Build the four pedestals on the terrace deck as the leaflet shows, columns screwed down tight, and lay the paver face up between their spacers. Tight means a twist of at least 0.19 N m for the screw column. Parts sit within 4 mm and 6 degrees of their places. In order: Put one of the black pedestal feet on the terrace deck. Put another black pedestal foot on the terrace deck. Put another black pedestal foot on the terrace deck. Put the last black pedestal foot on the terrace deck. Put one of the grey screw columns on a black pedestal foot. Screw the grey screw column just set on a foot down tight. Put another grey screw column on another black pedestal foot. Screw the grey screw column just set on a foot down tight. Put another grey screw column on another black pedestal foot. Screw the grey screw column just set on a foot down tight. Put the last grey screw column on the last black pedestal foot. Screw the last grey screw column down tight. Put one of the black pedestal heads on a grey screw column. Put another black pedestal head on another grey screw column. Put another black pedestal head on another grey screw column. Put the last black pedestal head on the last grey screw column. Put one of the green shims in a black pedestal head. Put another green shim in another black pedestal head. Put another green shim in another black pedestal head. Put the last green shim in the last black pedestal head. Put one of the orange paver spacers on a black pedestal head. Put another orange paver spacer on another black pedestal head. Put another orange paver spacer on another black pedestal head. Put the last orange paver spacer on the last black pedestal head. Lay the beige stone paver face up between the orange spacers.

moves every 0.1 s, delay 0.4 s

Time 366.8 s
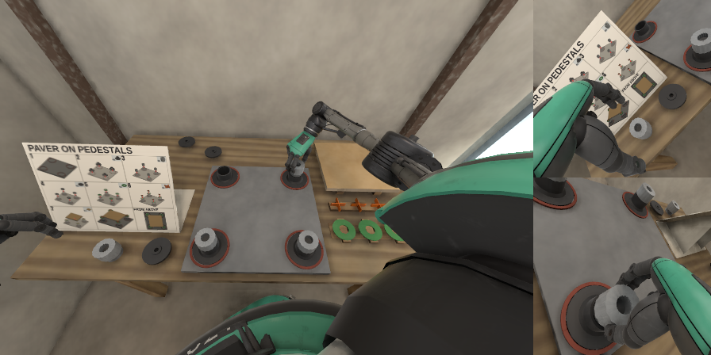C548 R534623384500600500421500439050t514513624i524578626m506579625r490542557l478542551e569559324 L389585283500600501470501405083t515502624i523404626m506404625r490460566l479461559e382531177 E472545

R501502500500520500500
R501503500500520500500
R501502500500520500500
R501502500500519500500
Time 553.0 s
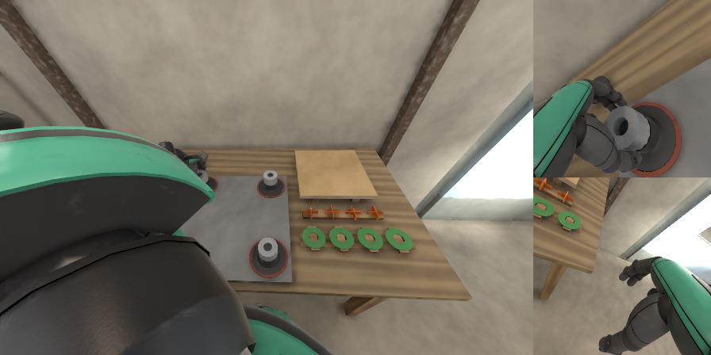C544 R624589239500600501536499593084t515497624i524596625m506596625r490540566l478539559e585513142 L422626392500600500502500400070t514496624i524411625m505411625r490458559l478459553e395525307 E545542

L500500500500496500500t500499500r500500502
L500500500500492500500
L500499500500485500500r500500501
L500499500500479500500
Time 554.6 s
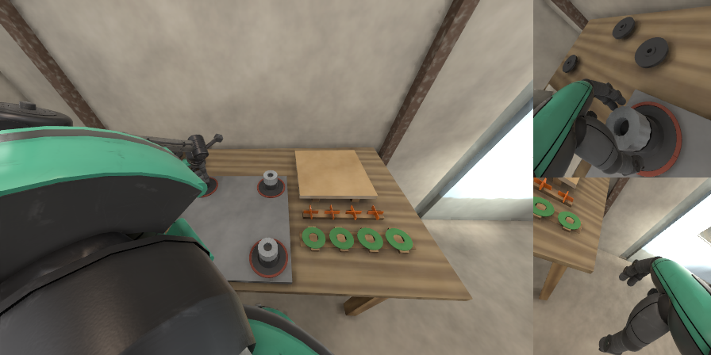C544 R624589239500600501536499593084t515497624i524596625m506596625r490540566l478539559e585513142 L422626392501600500585500447076t515499624i524407625m506408625r490460566l479461559e402532319 E545542

L501500500500469500500
L500500500500469500500
L500500500499470500500
L500500500499470500500
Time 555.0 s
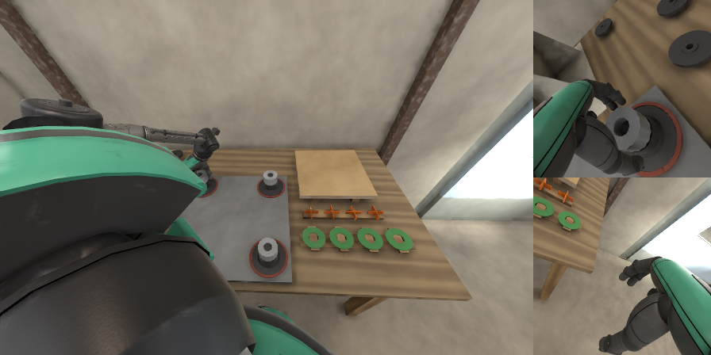C544 R624590239500600501536499593084t515497624i524596625m506596625r490540566l478539559e585513142 L422626392500600500599500490076t515499624i524407625m506408625r490460566l479461559e409534327 E545542

L500499500500470500500e520503513
L499499500500470500500
L499499500500473500500
L500500499500477500500
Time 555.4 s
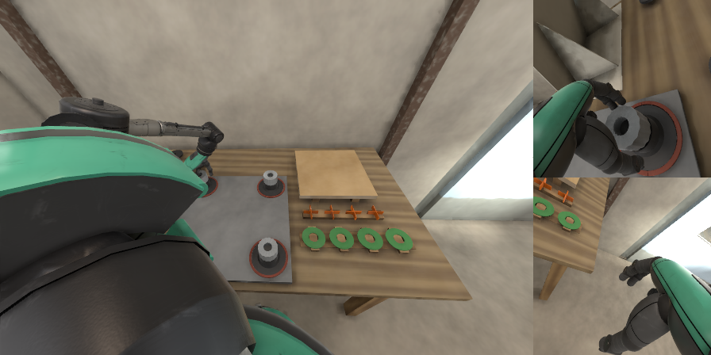C544 R624590239500600501536499593084t515497624i524596625m506596625r490540566l478539559e585513142 L422626392500600500594500535076t515499624i524407625m506408625r490460566l479461559e417536333 E545542

L500499500500483500500
L500499500500489500500
L500500500500495500500
hold
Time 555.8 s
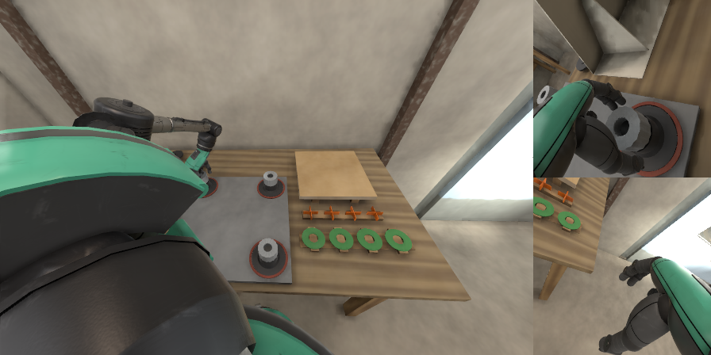C544 R624590239500600501536499593084t515497624i524596625m506596625r490540566l478539559e586514142 L422627392500600500570500571076t515499624i524407625m506408625r490460566l479461559e425539338 E545542

hold
L499499500500500500500
Lt500496500i500502500m500503500
Lt500493500i500505500m500505500
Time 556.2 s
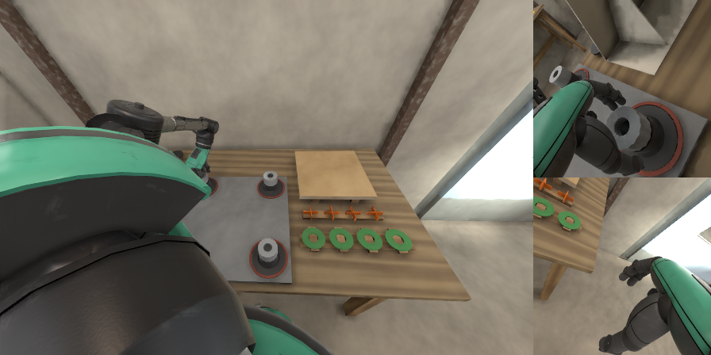C544 R624590239500600501536499593084t515497624i524596625m506596625r490540566l478539559e586514142 L422626392500600500556500583076t515499624i524407625m506408625r490460566l479461559e428541339 E545542

L500500500m500505500
Lt500494500i500505500m500505500
Lt500495500i500505500m500505500
Lt500495500i500505500m500505500
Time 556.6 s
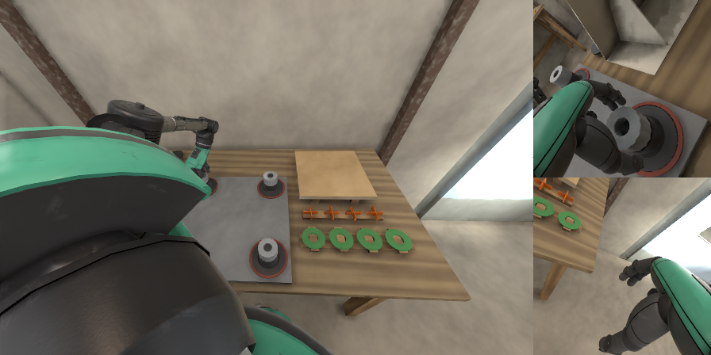C544 R624590239500600501536499593084t515497624i524596625m506596625r490540566l478539559e586514142 L422626392500600500556500583073t515497624i524409625m506409625r490460566l479461559e428541339 E545542

Lt500496500i500505500m500505500
Lt500501500i500505500m500505500
Lt500501500i500505500m500505500
Lt500499500i500501500m500501500
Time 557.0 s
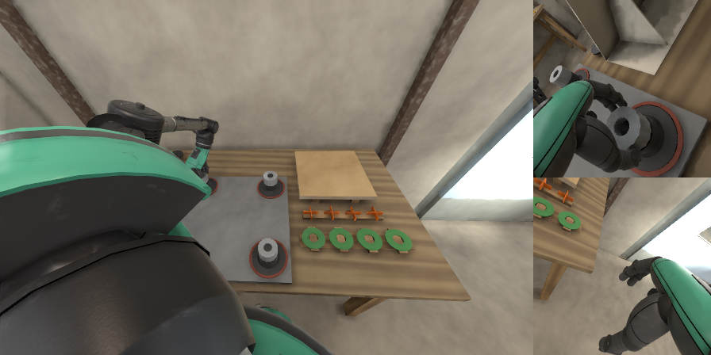C544 R624590239500600501536499593084t515497624i524596625m506596625r490540566l478539559e586514142 L422626392500600500556500583059t515489624i524415625m506416625r490460566l479461559e428541339 E545542

Lt501485499i499504500m500505499r500500499l500500499
Lt502472496i499510499m500510497r500500497l500500497
Lt502465492i499515497m500515495
Lt502468492i499516497m500516495r500500497l501499497
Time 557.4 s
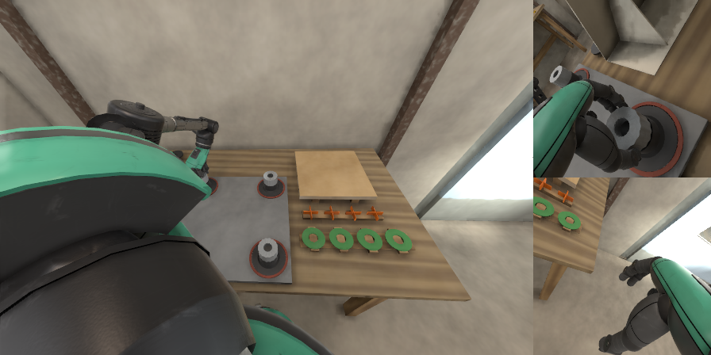C544 R624590239500600501536499593084t515497624i524596625m506596625r490540566l478539559e586514142 L422626392500600500556500583054t515490624i524420626m506420626r490460566l479461559e428541339 E545542

Lt502467491i498518496m499518495r500500497l501499498
Li498518497l501499498
Lr500500497l500500498
hold
L500500500500502500500r500499497l500500498
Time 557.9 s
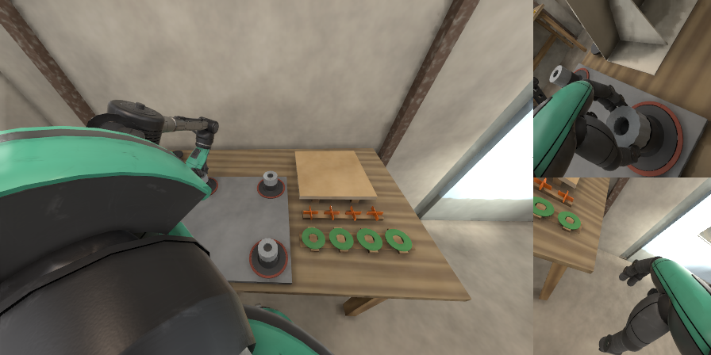C544 R624590239500600501536499593084t515497624i524596625m506596625r490540566l478539559e586514142 L422627392500600500556500583050t516485624i524420625m506420625r490460563l479460556e428541339 E545542

L500502500500506500500
L500503500500510500500
L500503500500513500500r499499498l500499499
L501503500500516500500
L501503500499518500500
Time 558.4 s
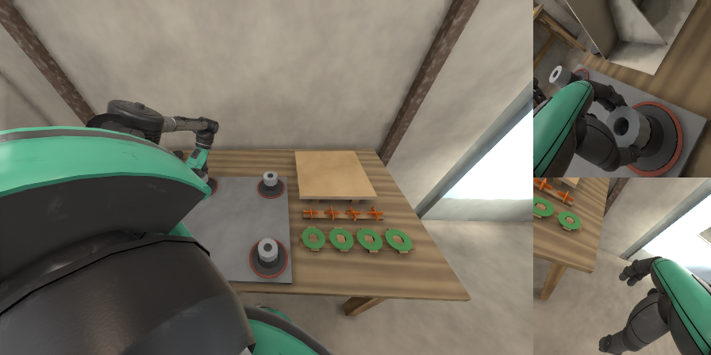C544 R624590239500600501536499593084t515497624i524596625m506596625r490540566l478539559e586514142 L422627392500600500557500582050t516485624i524421625m505420625r490460559l479460553e428541339 E545542

L500503500499519500500t501466492r500498499
L500503500500519500500
L500503500500519500500
L500503501500519500500
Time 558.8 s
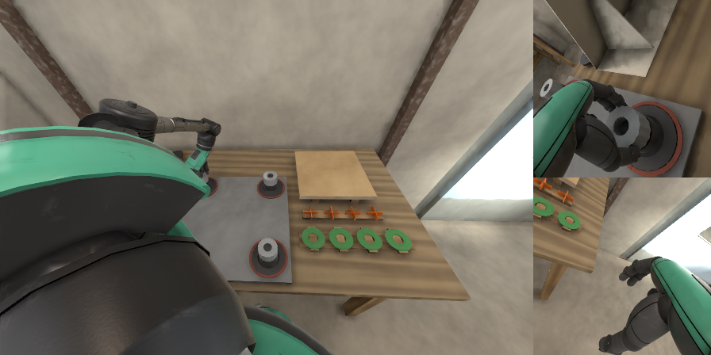C544 R624590239500600501536499593084t515497624i524596625m506596625r490540566l478539559e586514143 L422627393500600501571500571050t516486624i524421625m505421625r490458556l478459552e425539338 E545542

L500503501500519500500
L500503500500519500500
L500503500500520500500
L500503500500520500500
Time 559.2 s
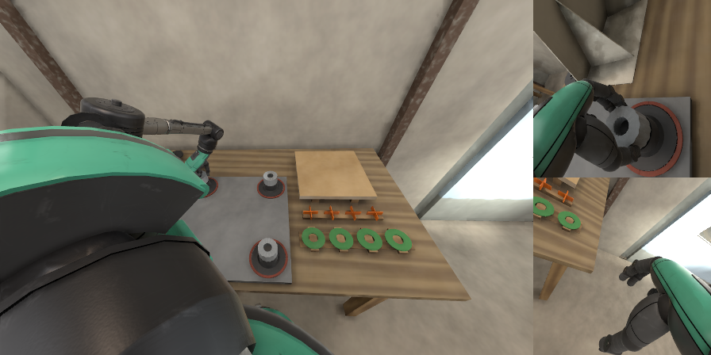C544 R624590239500600501536499593084t515497624i524596625m506596625r490540566l478539559e586514143 L422627393500600500587500549050t516486624i524421625m505421625r490457556l478458551e421537335 E545542

L500503500500519500500
L500503500499519500500
L500503500499519500500e489500491
L501503500500519500500
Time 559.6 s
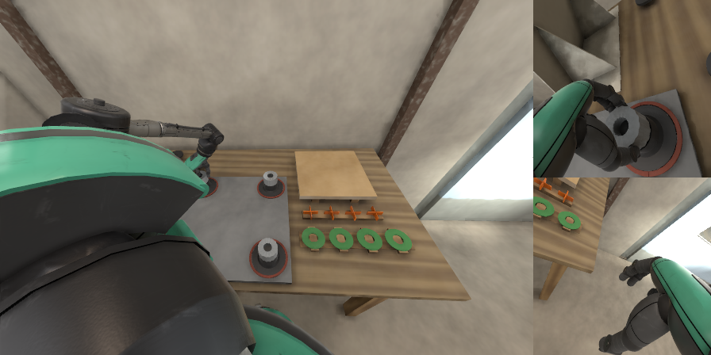C544 R624590239500600501536499593084t515497624i524596625m506596625r490540566l478539559e586514143 L422627393500600500597500523050t515486624i524421625m505421625r490457556l478458551e416536332 E545542

L501502501500519500500
L500503501500519500500t501466491m501517496
L500503500500519500500e489499489
L500502500500520500500
